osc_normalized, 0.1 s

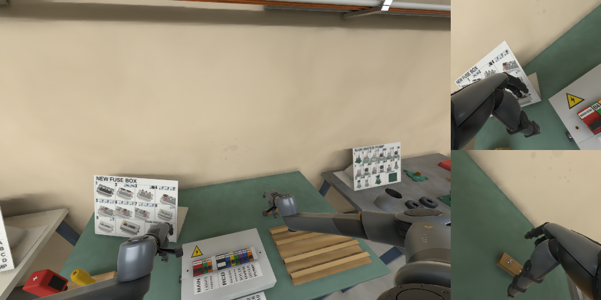R 561 -381 915, 9 -20 -98, 99 -7 10, 71, tips 17 -13 122, 29 105 124, 6 43 75, -13 40 67. L 437 120 1023, 0 0 -100, -100 3 0, 70, tips 17 -4 124, 28 -90 125, 6 -90 125, -16 -90 121. Base. Head -14 34. Camera 136 -22 1616, 80 -20 -56, -25 -97 0

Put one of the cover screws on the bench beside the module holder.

[0.000, 0.000, -0.025, 0.000, 0.000, 0.000, -0.18, 0.006, 0.034, 0.001, 0.000, -0.035, 0.001, 0.000, 0.000, 0.000, 0.000, 0.000, 0.000, 0.000, 0.000, 0.000, 0.000, 0.000, 0.000, -0.46, 0.000, 0.000, 0.000, 0.000, 0.000, 0.000, 0.000, 0.000, 0.000, 0.000, 0.000, 0.000, 0.000, 0.000, 0.000, 0.000, 0.000]
